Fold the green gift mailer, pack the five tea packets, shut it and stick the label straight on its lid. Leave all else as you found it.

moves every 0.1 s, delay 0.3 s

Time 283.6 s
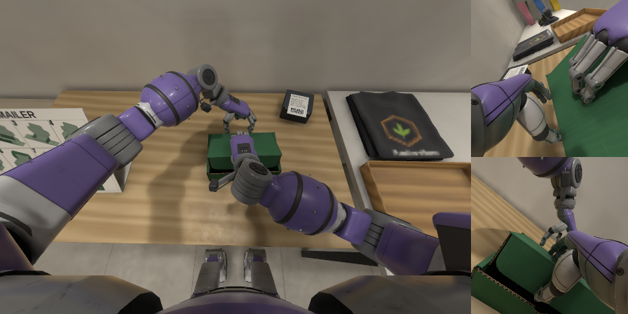C562 R503622321500596527491473596077t515501625i521593625m504593625r488593622e576594258 L504627351501599484401498485066t513493624i523413625m506412625r490459565e439570298 E500562

Rm500498501
Rt500504500
R500502500498500500500m500499500r500498500
R501503499496500500500t500508501i500497501m500498500r500495500
R501503497494500500500t500509501i500496501
R501502495493500500500i500496500
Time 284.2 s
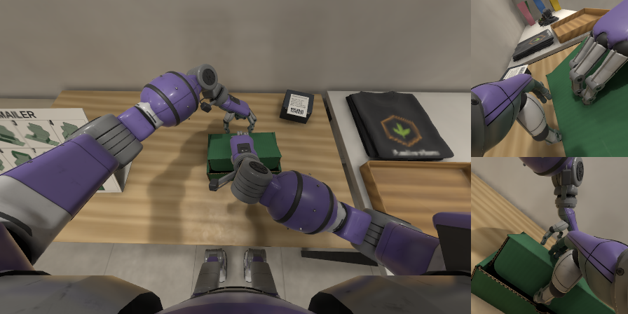C562 R503623321500596526491474596079t515500624i521593625m504593626r488593622e575594258 L504627351501599484401498485066t513493624i523413625m506412625r490459565e439570298 E500562

R501502491493500500500t500506501i500495500m500496500
R501503487493500499500t500505500
R500503488494500499500t500506500m500496500
Rt500505500i500496500m500497500r499505500
R500501498t499493500i500503500m500500499
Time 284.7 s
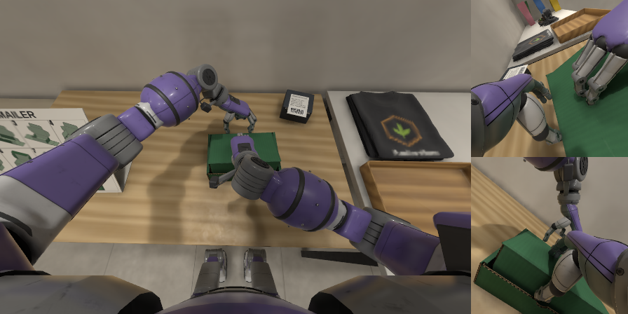C562 R503623318500599517491483598073t515505625i521592626m504594625r488588622e575595258 L504627350501599483401499485066t513494624i523413625m506412625r490459565e439570298 E500562

Rm500499500
Rt500494499i500502499m500498500r500500499
R501501496498501500500t500493499i501507499m500504500r500505500
R503503492496501501500t500491499i501509499m500508500r500508500
R503505488i500509500m500508500e505500495
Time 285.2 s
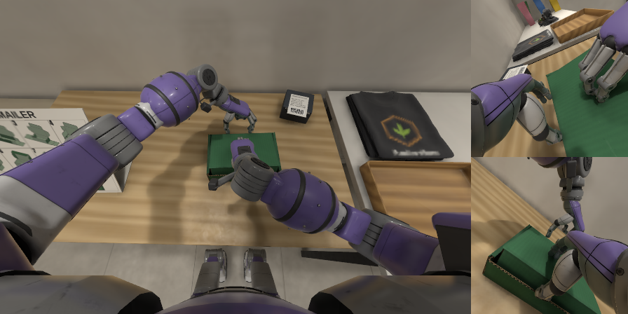C562 R503624316500599513491487599075t515503625i521592626m504593625r487593622e575595258 L504627350501599483401499485066t514494624i523413625m506412625r490459565e439570298 E500562

R503507486500501500500t500495500i500503500m500505500e506501492
R502510486503501499500m500500501
R501512487503500500500i500497501
R500511490502500500500m500496501
R500510493i499497501m500494501
